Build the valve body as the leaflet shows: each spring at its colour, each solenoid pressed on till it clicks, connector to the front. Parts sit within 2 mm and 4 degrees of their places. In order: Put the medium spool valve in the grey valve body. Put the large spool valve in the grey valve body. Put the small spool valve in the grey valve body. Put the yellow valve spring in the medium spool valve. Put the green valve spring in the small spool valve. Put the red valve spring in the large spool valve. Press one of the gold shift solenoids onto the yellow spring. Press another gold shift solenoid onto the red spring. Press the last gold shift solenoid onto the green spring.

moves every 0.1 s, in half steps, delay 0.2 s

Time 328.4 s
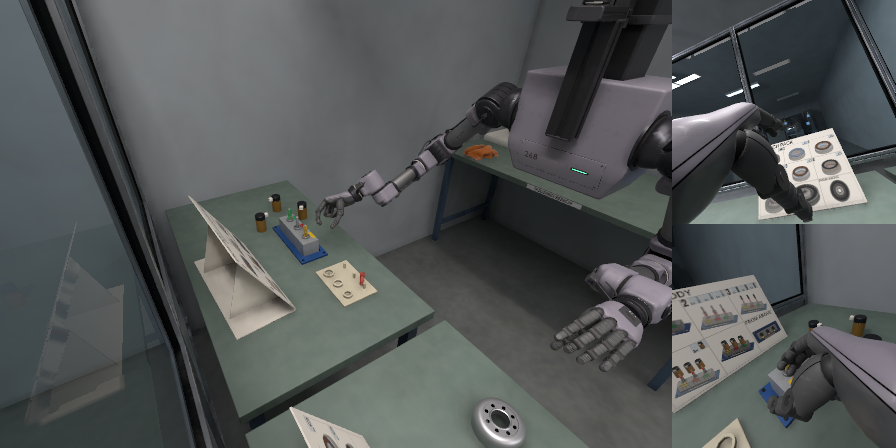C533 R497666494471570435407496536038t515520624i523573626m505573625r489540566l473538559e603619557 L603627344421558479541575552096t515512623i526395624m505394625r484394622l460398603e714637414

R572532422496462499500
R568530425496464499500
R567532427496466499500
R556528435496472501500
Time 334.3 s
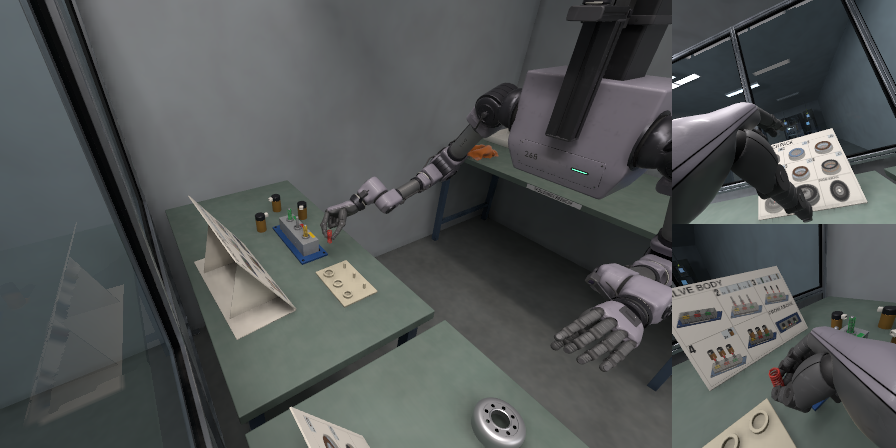C533 R491663490470570436409498541009t515533625i521558626m505556625r488544555l472540551e601626549 L603627344421557479541575551096t515512623i526395624m505394625r484394622l460398603e714637414

R424472579504534499500
R424482577502532500500
R430492574502532500500
R440500566504528499500
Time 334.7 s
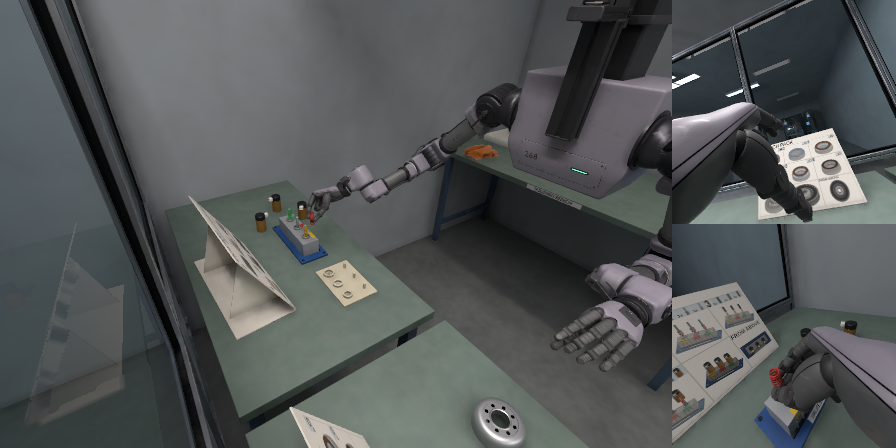C533 R475657507456572446421498561009t515533625i521558626m505556625r488544555l472540551e591620552 L603627345421557479541575552096t515512623i526395624m505394625r484394622l460398603e714637414

R449502551504524499500
R468508533502516500500
R483514516500508500500
R493514506
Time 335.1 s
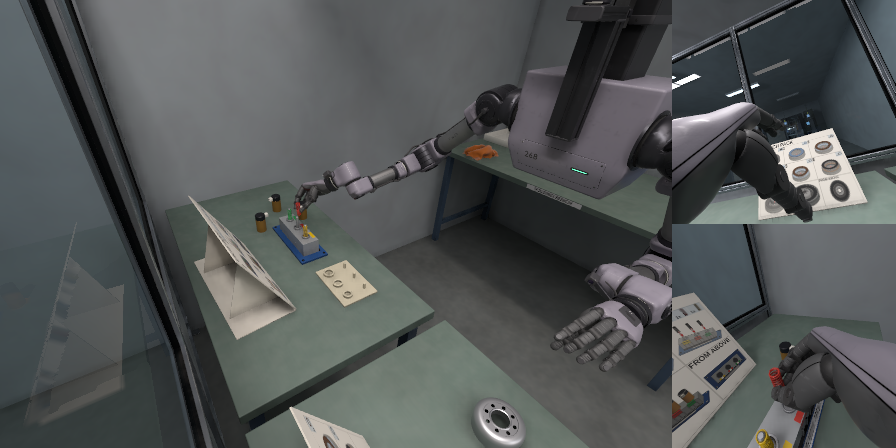C533 R464658519448573455432497574009t515533625i521558626m505556625r488544555l472540551e584621548 L603627344421557479541575552096t515512623i526395624m505394625r484394622l460398603e714637414

R498506500500502500500
hold
hold
R498504502498500498500
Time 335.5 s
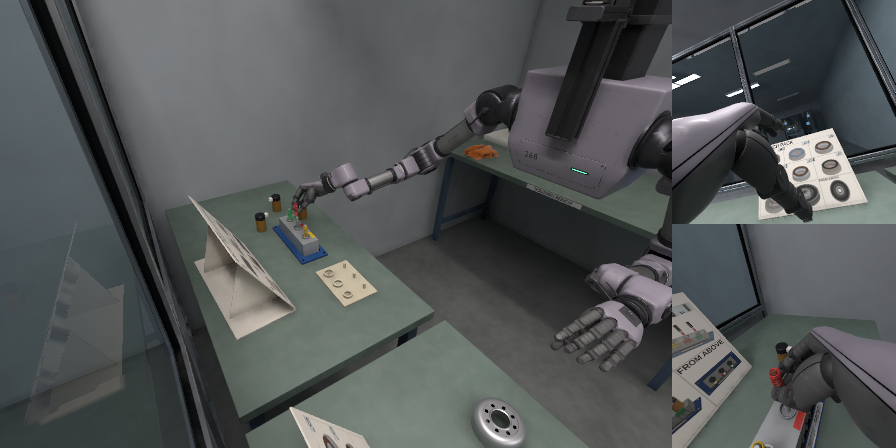C533 R464659519448573455433498574009t515533625i521558626m505556625r488544555l472540551e584622546 L603627344421557479541575552096t515512623i526395624m505394625r484394622l460398603e714637414

R497508505494500499500
R497506505492500500500
R499504504494500499500
hold
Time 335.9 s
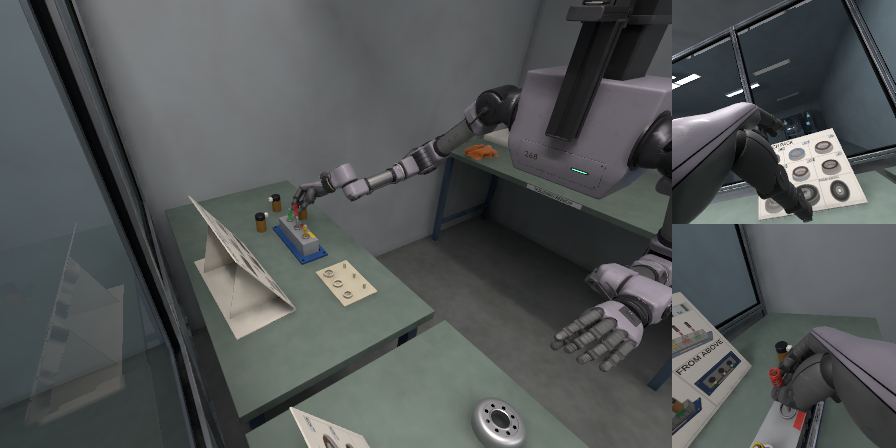C533 R463660520448571453433501575009t515533625i521558626m505556625r488544555l472540551e584622547 L603627344421558479541575552096t515512623i526395624m505394625r484394622l460398603e714637414

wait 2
R500502500
R502504502498502498500
R503506504
hold
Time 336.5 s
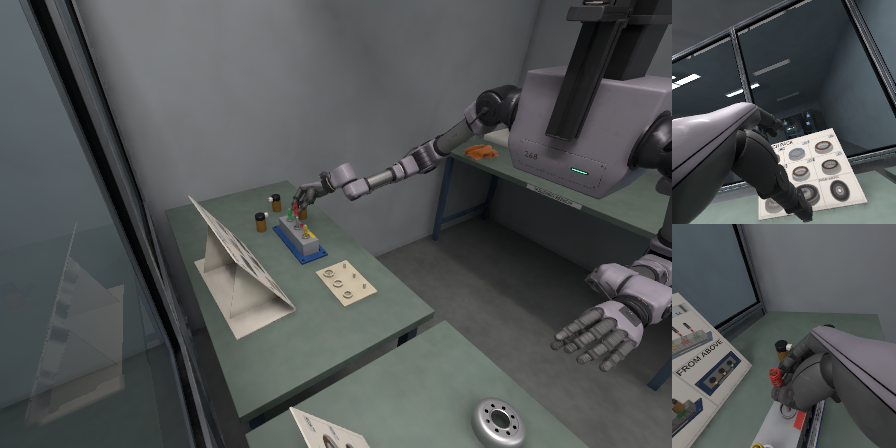C533 R463660520448571452433502575009t515533625i521558626m505556625r488544555l472540551e584621547 L603627344421558479541575552096t515512623i526395624m505394625r484394622l460398603e714637414

R498504500
R498506498
R500508500
R500508500t503512497m500496499
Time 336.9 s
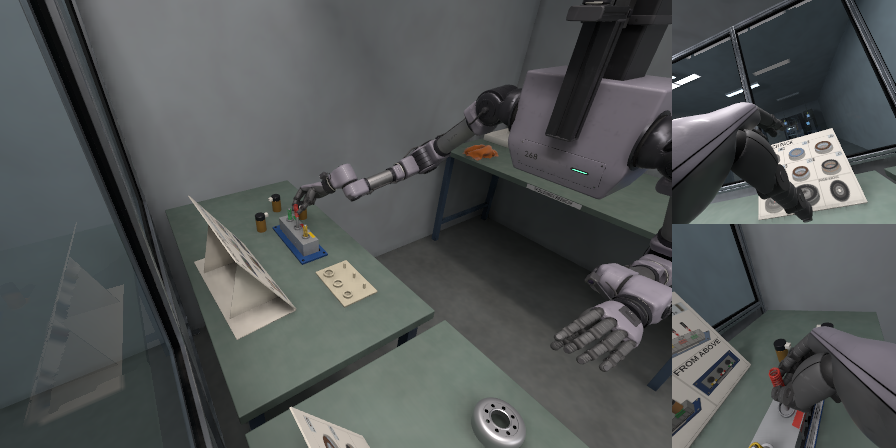C533 R463661520448571452434503575009t515533625i521558626m505556625r488544555l472540551e584622546 L603627344421558479541575552096t515512623i526395624m505394625r484394622l460398603e714637414

R500510500
R500510498
R500510500
R500510500
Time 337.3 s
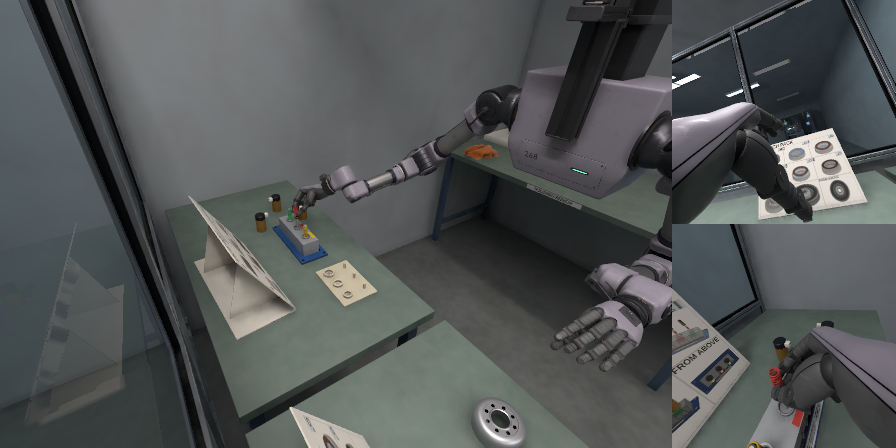C533 R463663520448571452434503575009t516533625i521558626m505556625r488544555l472540551e584623545 L603627344421558479541575552096t515512623i526395624m505394625r484394622l460398603e714637414

R500512500
R500512500
R500512500
R500510500
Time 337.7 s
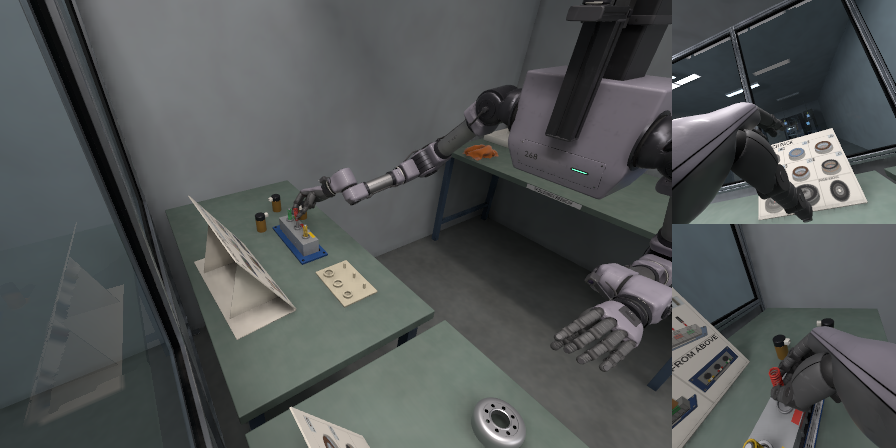C533 R463666520448571452434503575009t516533625i521558626m505555625r488544555l472540551e584624544 L603627344421558479541575552096t515512623i526395624m505394625r484394622l460398603e714637414

R500510500
R500512500
R500512500
R500512500t501512496i499491496
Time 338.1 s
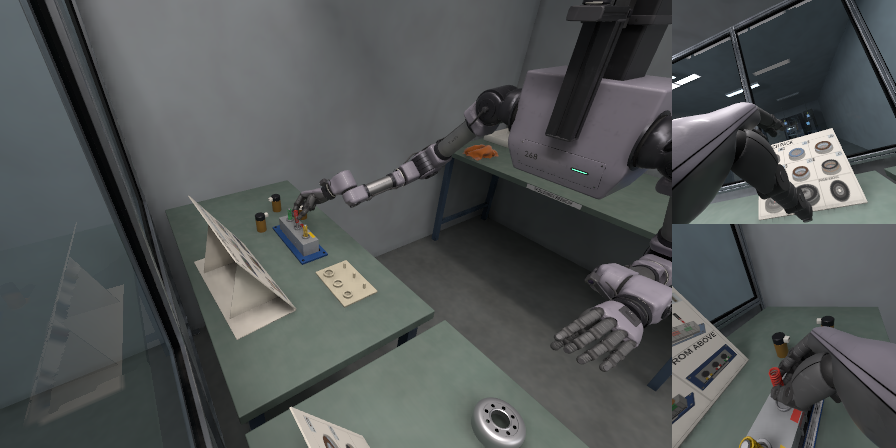C533 R463668520448570452434503575009t516533625i521558626m505556625r488544555l472540551e584625542 L603627344421558479541575552096t515512623i526395624m505394625r484394622l460398603e714637414

R500510500
R498510500
R498510500
R500510500
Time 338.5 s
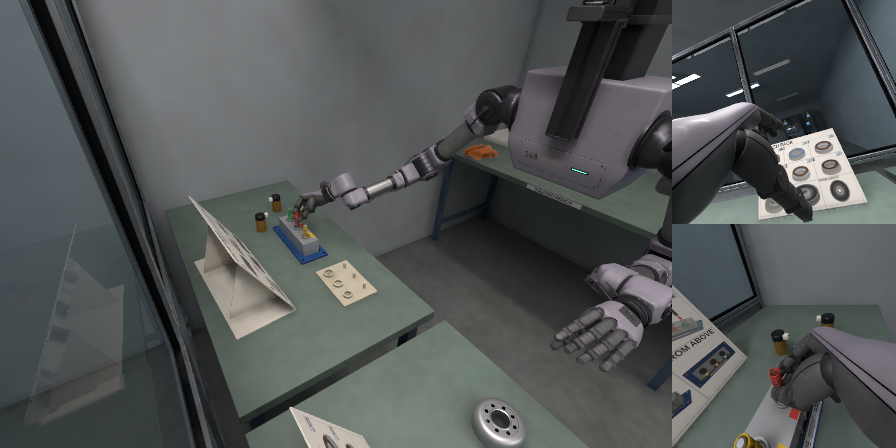C533 R463670520448571452434503575009t515533625i521557625m505556625r488544555l472540551e584626541 L603627344421558479541575552096t515512623i526395624m505394625r484394622l460398603e714637414

R500510500
R500512500
R500510500
R500510500
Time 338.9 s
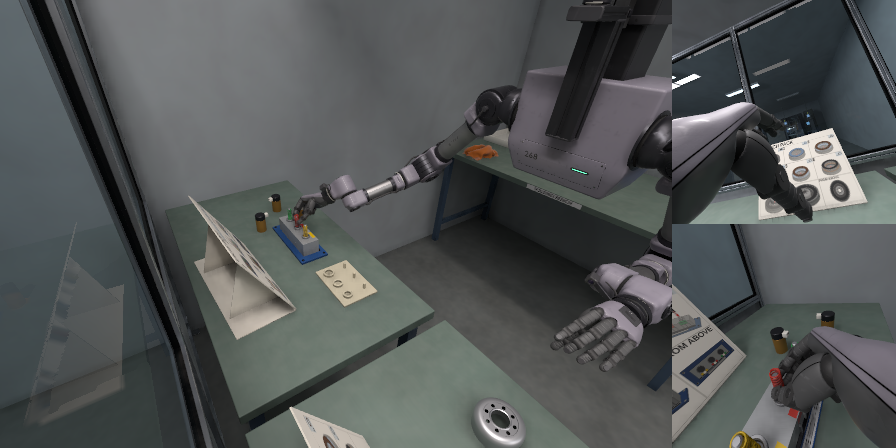C533 R463673520448571452434503575009t515533625i521557625m505556625r488544555l472540551e584627539 L603627344421558479541575552096t515512623i526395624m505394625r484394622l460398603e714637414

R498506500
hold
R500502500
Ri499493498
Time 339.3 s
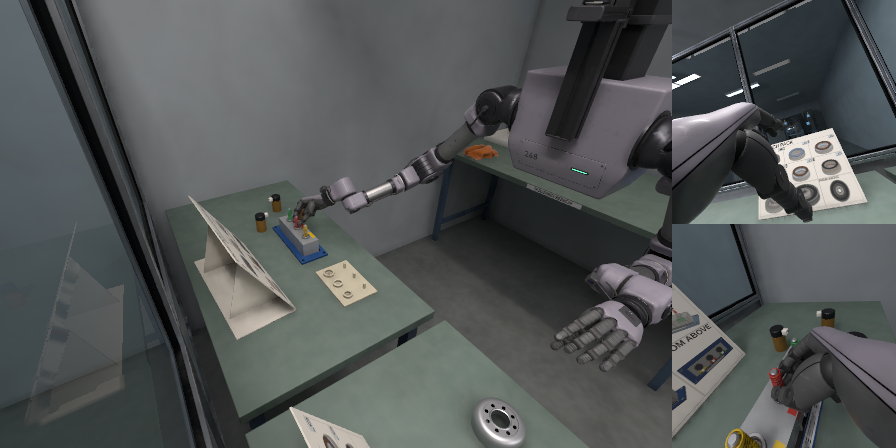C533 R463674520448570452434503575009t515532625i521557625m505555625r488544555l472540551e584628538 L603627344421558479541575552096t515512623i526395624m505394625r484394622l460398603e714637414

hold
Rt501507498i500496499m500498499
R500502500500502500500t500499500i500500499m500499500
R500502500500504500500m500501500
Ri500501500
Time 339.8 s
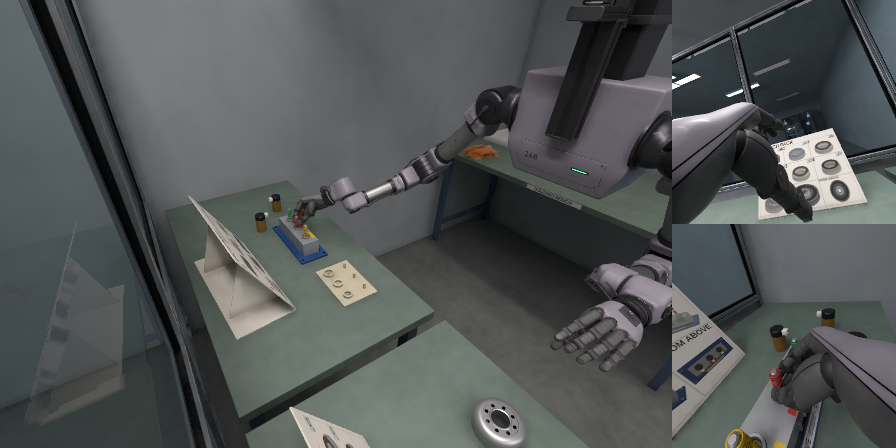C533 R463674520448570452435503576010t515531625i521558625m505555625r488544555l472540551e584628538 L603627344421558479541575552096t515512623i526395624m505394625r484394622l460398603e714637414

Rt500499500i500501500m500502500
Ri500502500m500502500
R503490504t500495500i500505500m500506500
R510472508500498500500t500493499i501509500m500511500r500498504l500499504
